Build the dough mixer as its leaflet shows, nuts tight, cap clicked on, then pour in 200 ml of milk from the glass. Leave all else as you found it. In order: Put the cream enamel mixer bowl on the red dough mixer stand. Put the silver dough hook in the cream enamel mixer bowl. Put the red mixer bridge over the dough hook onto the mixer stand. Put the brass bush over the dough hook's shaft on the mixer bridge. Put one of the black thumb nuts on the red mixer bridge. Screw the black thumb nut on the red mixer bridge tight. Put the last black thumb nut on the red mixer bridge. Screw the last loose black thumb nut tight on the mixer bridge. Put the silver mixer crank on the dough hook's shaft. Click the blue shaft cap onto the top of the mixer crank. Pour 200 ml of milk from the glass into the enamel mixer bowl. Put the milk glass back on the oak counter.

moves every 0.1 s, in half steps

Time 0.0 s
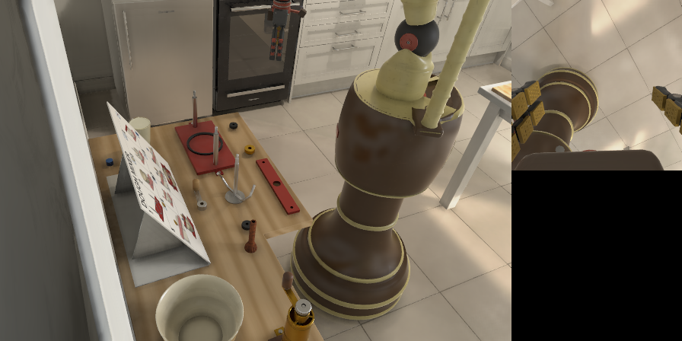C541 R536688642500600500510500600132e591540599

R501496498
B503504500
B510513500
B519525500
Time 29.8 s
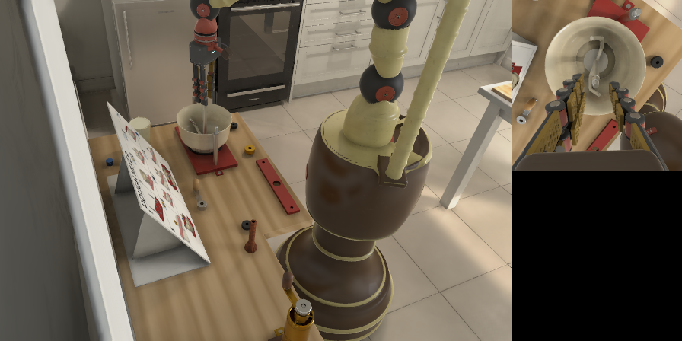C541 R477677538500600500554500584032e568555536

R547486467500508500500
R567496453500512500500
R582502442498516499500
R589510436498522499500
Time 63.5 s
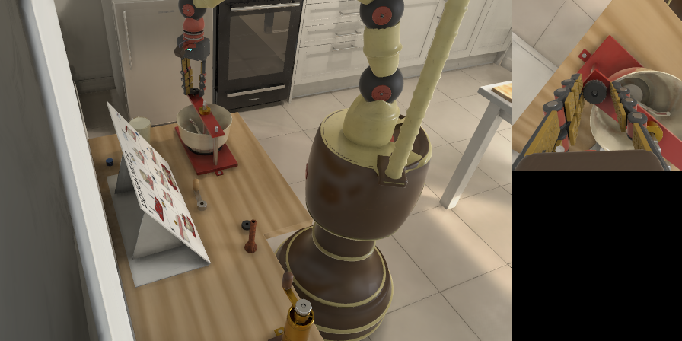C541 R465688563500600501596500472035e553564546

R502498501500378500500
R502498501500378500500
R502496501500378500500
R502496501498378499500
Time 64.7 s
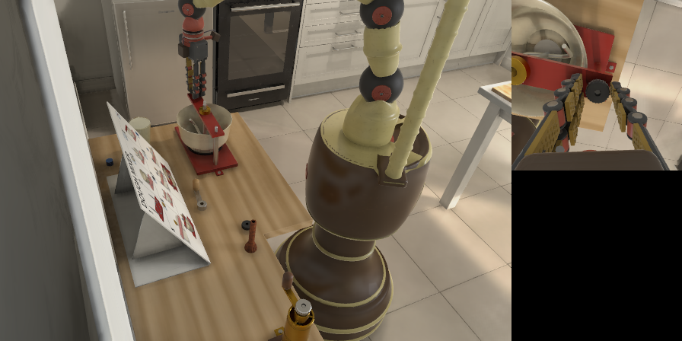C541 R465688563500600500428500569035e553564546

R502498501500378500500
R502496501500378500500
R502496501500378500500
R502496501500378500500
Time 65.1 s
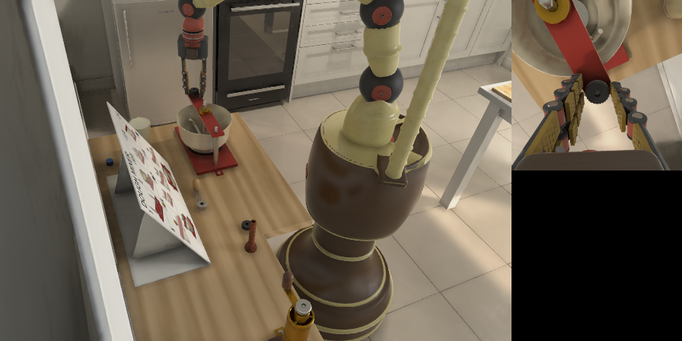C541 R465688563500600500401500488035e553564546

R502496501500378500464
R502496501500378500500
R502498501500386500500
R502498501500428500500
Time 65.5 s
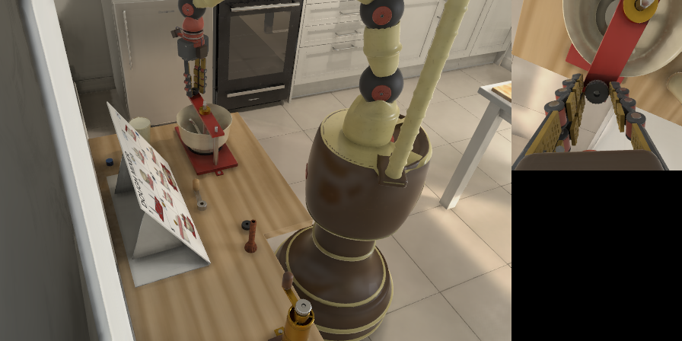C541 R465688563500600501445500417030e553564546

R502496501500472500500
hold
hold
hold
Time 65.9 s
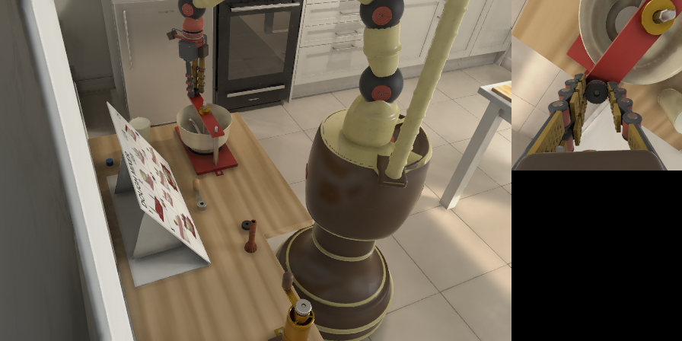C541 R465688563500600501456500410027e553564546

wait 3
R504494502
hold
hold
R504494502500550500500
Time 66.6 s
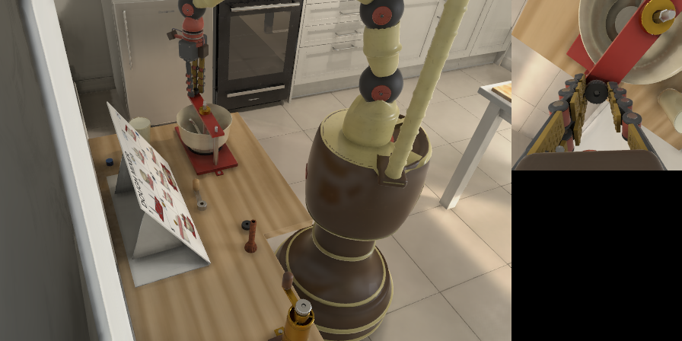C541 R465688563500600500453500412027e553564546

R504494502500598500500
R504494502500620500500
R504494502500624500500
R504494502500624500500
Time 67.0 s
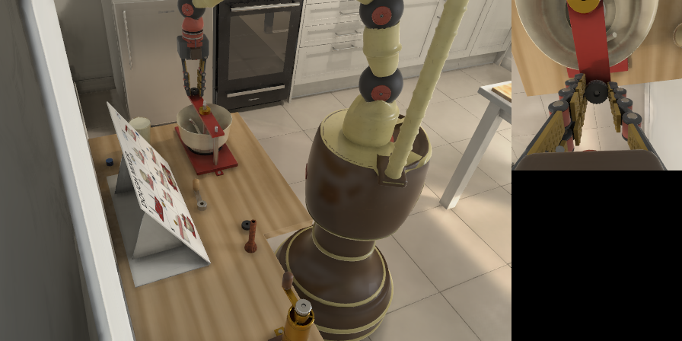C541 R465688563500600500402500478027e553564546

R504494502500624500500
R504494502502624501500
R504494502502624501500
R504494502502624501500
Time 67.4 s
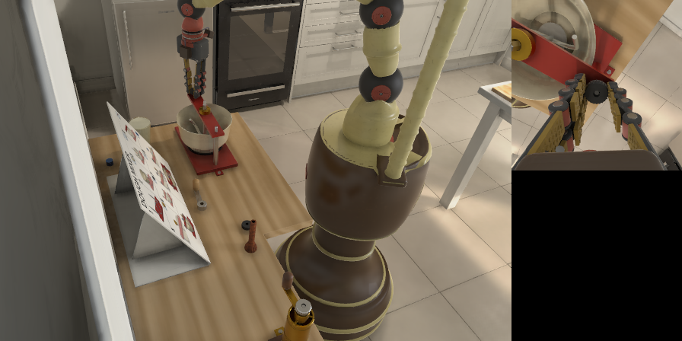C541 R465688563500600500421500562027e553564546

R504494502502624501500
R504494502502624501500
R504494502502624501500
R504494502502624501500
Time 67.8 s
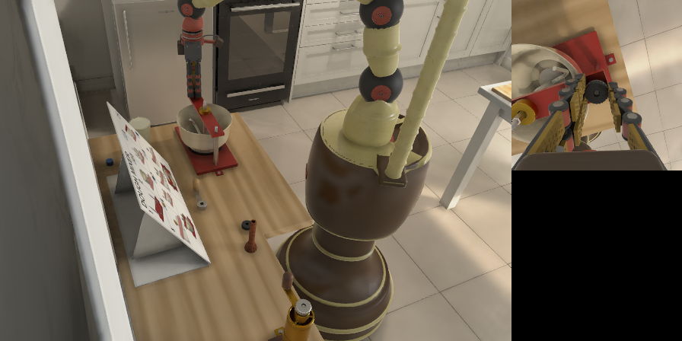C541 R465688563500600500498500600027e553564546

R504494502502624501500
R504494502502624501500
R504494502502624501500
R504494502503624499500
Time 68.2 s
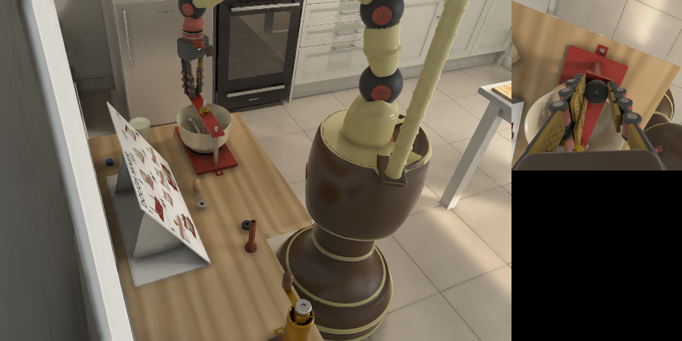C541 R465688563500600500576500565027e553564546

R504494502503622499500
R504494502503622499500
R504494502503622499500
R504494502502624501500
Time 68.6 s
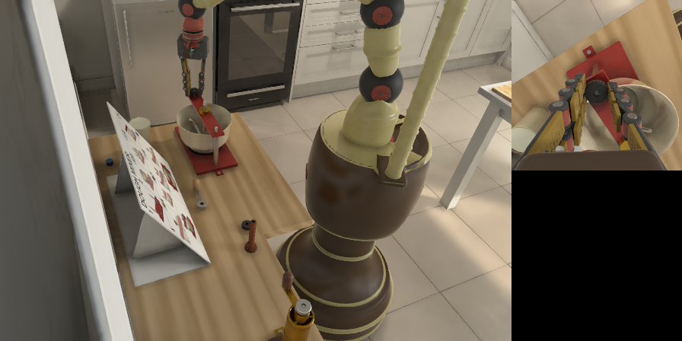C541 R465688563500600500598500482027e553564546

R502494501500624500500
R502494501500622500500
R502494501502622501515
R502494501500622500509
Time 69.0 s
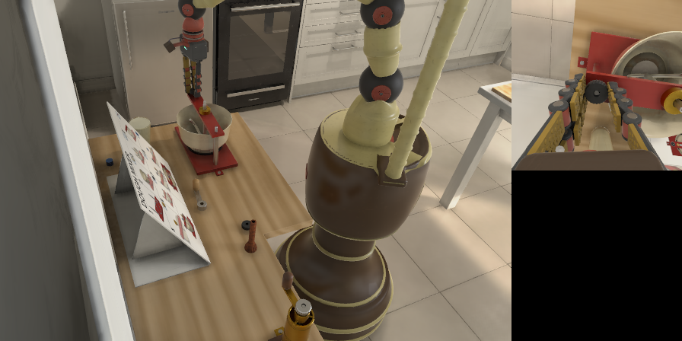C541 R465688563500600500548500412027e553564546

R504494502500614500500
R504494502502574501500
hold
R502500501500504500500
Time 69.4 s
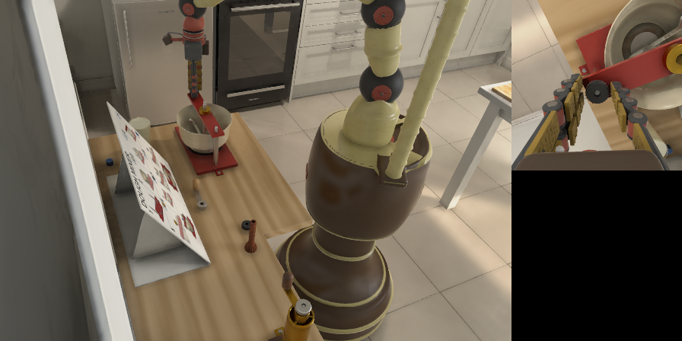C541 R465687564500600501506501400036e554564546

R500500500
hold
R503496499500500500500
hold
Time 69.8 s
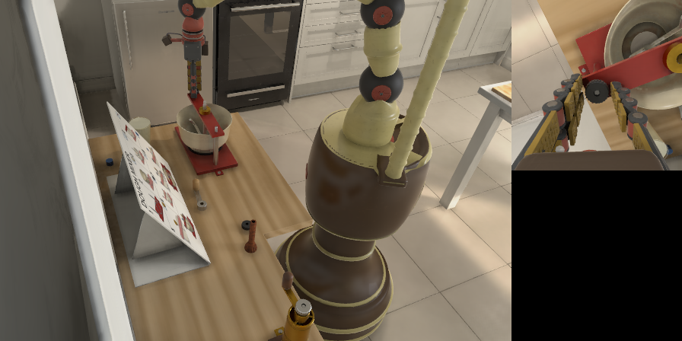C541 R465688563500600500506500400036e553564546

hold
hold
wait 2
R502498501500452500500
R502498501500402500500
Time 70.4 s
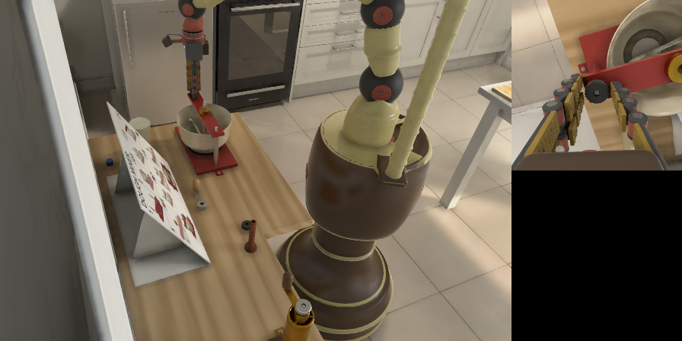C541 R465688563500600501529501404036e553564546

R502496501500378500500
R504496502498378499500
R504496502499378497500
R502498501500378500500
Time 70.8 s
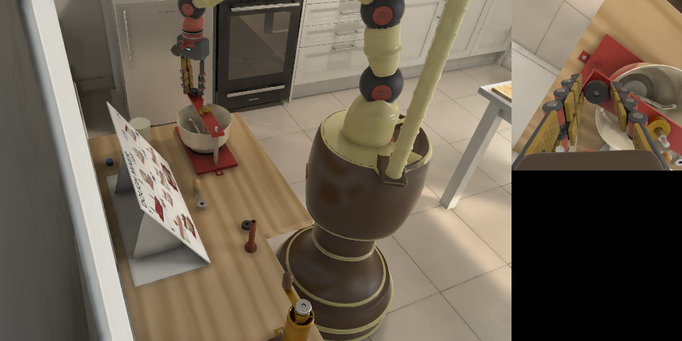C541 R465688564500600500592500462036e553565546

R502496501500378500500
R504496500500378500500
R502496501500378500500
R502498501498378499500
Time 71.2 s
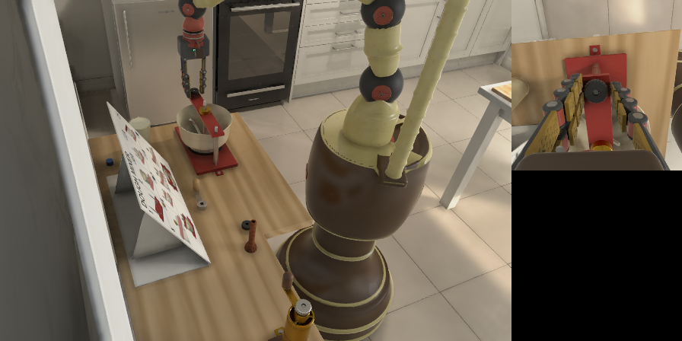C541 R465688563500600501588500547036e554564546

R502498501499378497500
R502498501500378500500
R502496501500378500500
R504496502500378500500
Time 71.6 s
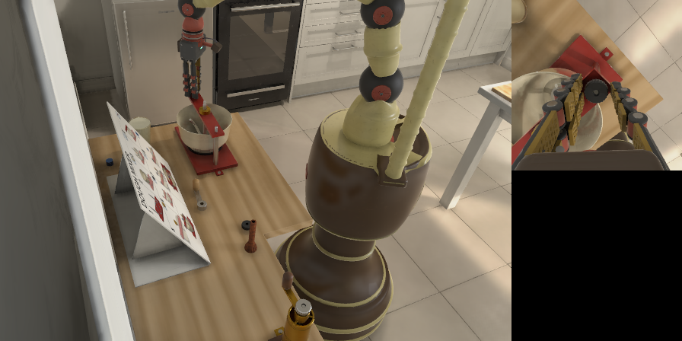C541 R465688564500600500519500598036e553565546

R502496501500378500500
R502498501500378500500
R502498501500378500500
R503498499500378500500
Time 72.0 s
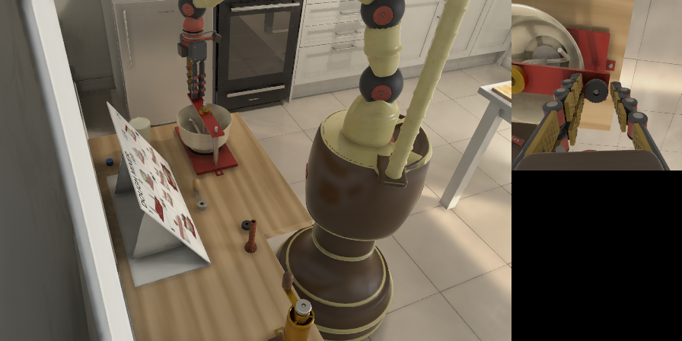C541 R465688564500600500436499577036e553565546

R503496499501378498500
R502496501501378498500
R502496501498378499500
R502498501498378499500
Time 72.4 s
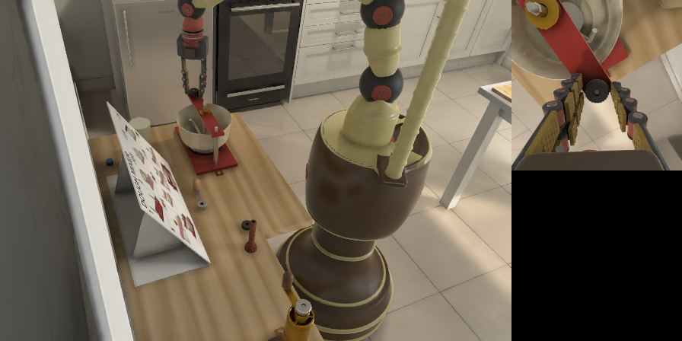C541 R465688563500600500400500499036e553565546

R502496501500378500500
R502496501500378500463
R504496500500378500500
R504498500498386499500
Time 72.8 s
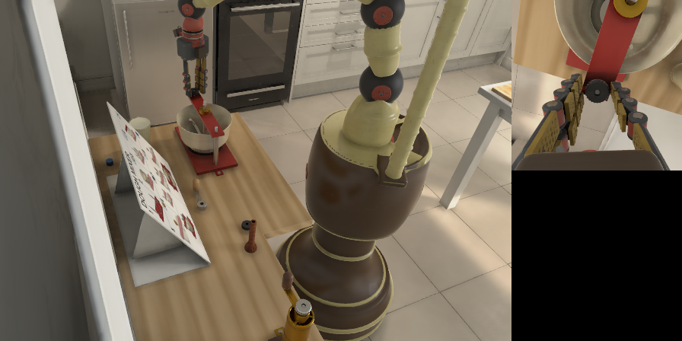C541 R465688563500600501437501422036e553565546

R502498501498426499500
R502498501500472500500
hold
R504496502500500500500
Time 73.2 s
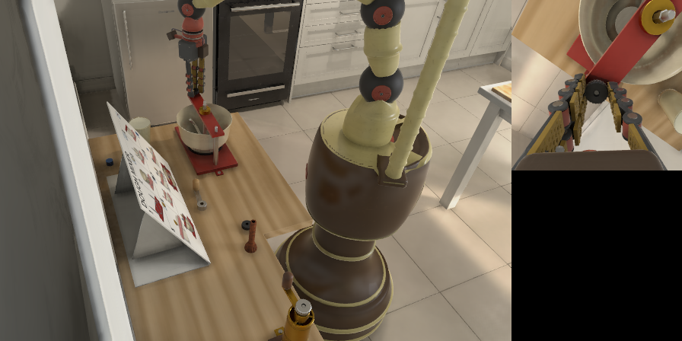C541 R465688563500600500456500410027e553565546

hold
hold
R504496502500550500500
R504496502500600500500
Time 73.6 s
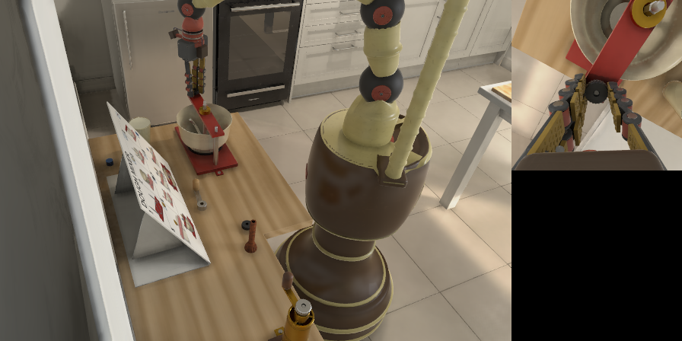C541 R465688563500600500437500423027e553565546

R504496502502622501500
R504496502502624501500
R504496502502624501500
R504496502500624500500
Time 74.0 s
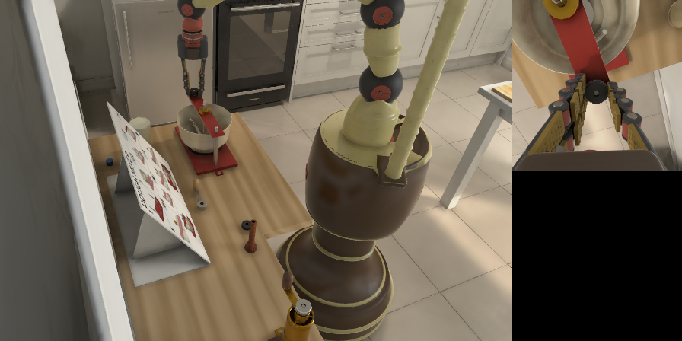C541 R465688563500600500400500499027e553565546

R504496502502624501500
R504496502502624501500
R504496502502624501500
R504496502501624503500
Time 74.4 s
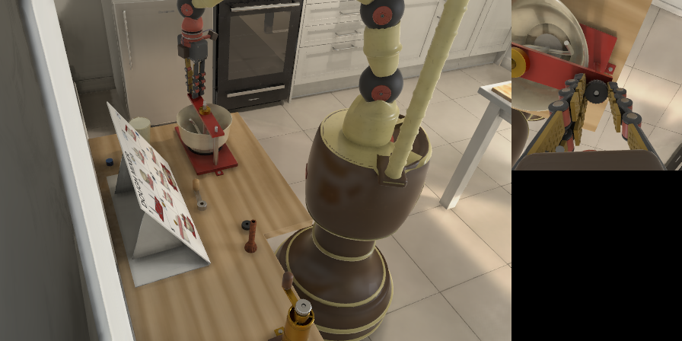C541 R465688563500600500436500577027e553565546

R504496502501624503500
R504496502502624501500
R504496502502626501500
R504496500502626501500
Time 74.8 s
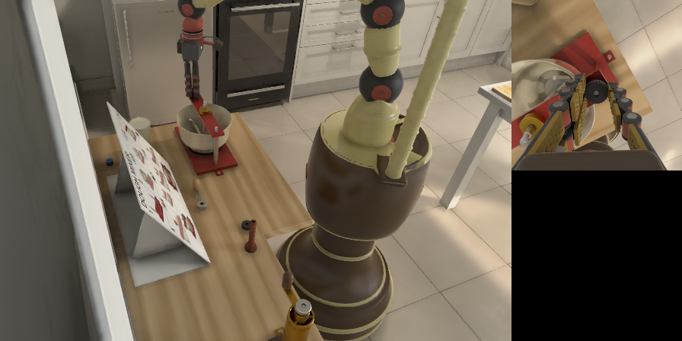C541 R465688564500600500520500598027e553565546

R504496500502624501500
R504496500502622501500
R504496500502622501500
R504496500503622499500
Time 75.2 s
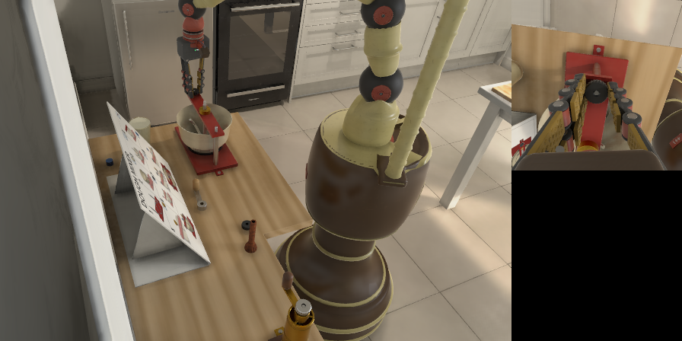C541 R465688564500600500589500546027e554565546

R502496501501622498500
R502496501500624500500
R502496501500624500500
R502496501500622500500
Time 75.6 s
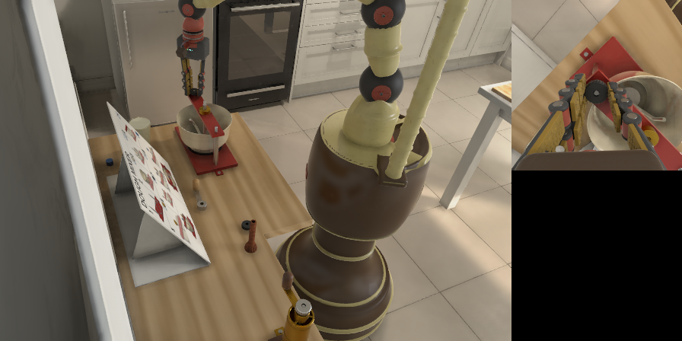C541 R465688563500600500592500460027e553565546

R502498501500622500500
R502498501500622500514
R502498501500622500509
R502498501502614501500
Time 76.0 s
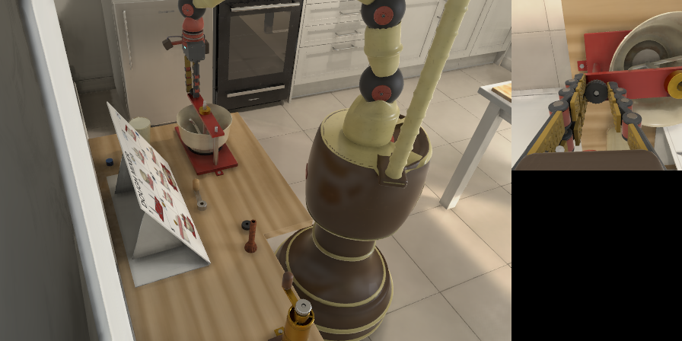C541 R465688563500600500528500404027e553565546

R502496501502574501500
R504496502500530500500
hold
R502498501
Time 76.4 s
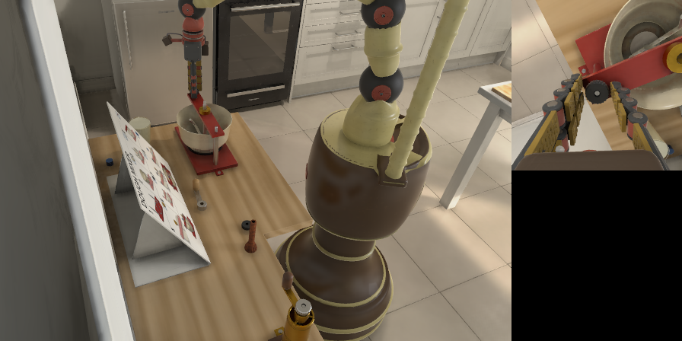C541 R465688564500600500505500400036e553565546

hold
hold
hold
R502496501500450500500
R502496501500400500500
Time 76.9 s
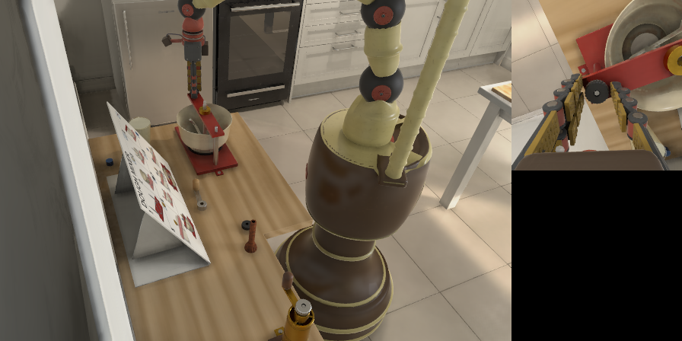C541 R465688563500600500518500402036e553565546

R502496501500378500500
R504498502500378500500
R504498502500378500500
R502496501498378499500
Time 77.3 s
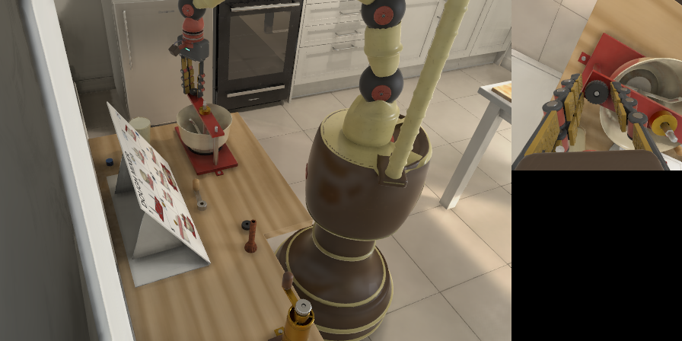C541 R465688564500600501587501452036e553565546

R502496501498378499500
R502496501500378500500
R504498500500378500500
R503496499500378500500
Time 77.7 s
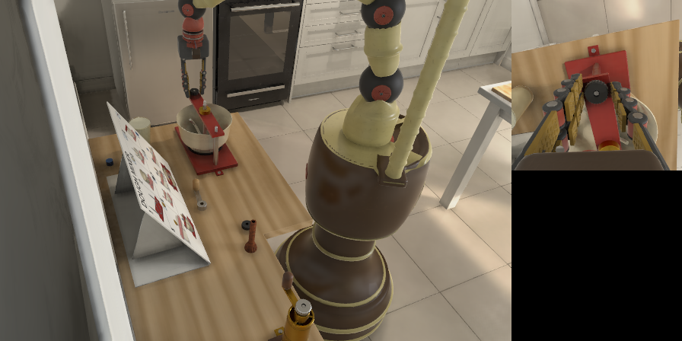C541 R465688564500600500593500537036e553565546

R502498501500378500500
R502496501500378500500
R502496501501378498500
R502496501501378498500
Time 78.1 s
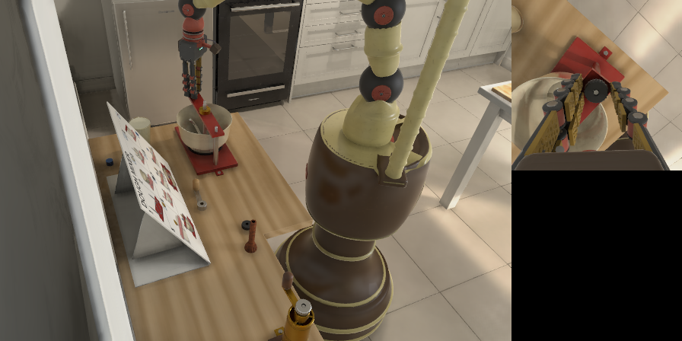C541 R465688564500600501530500595036e553565546

R502498501500378500500
R502498501498378499500
R502496501498378499500
R502496501500378500500
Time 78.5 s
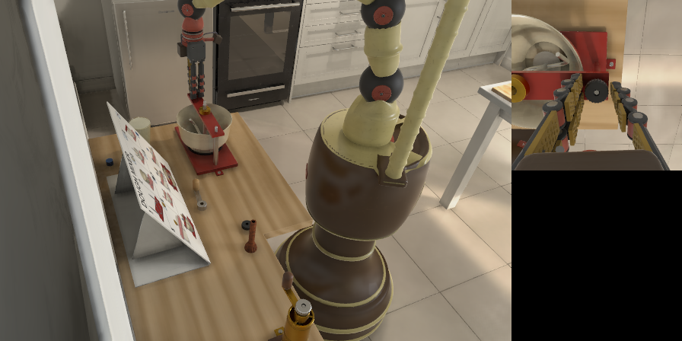C541 R465688564500600500445500584036e553565546

R504498502500378500500
R504498500500378500500
R502496501500378500500
R502496501500376500500
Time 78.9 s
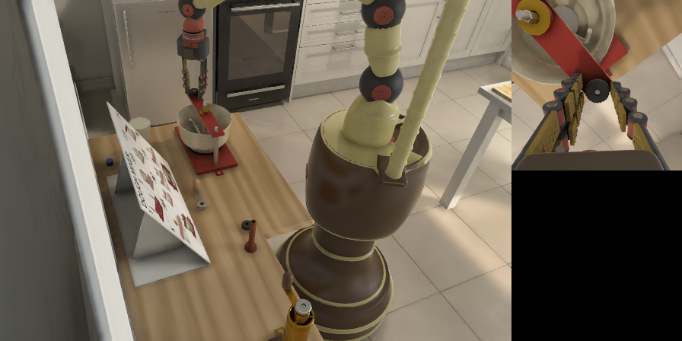C541 R465688564500600500401500510036e553565546

R502496501500376500500
R503498499500378500464
R503498499498378499500
R502496501498386499500
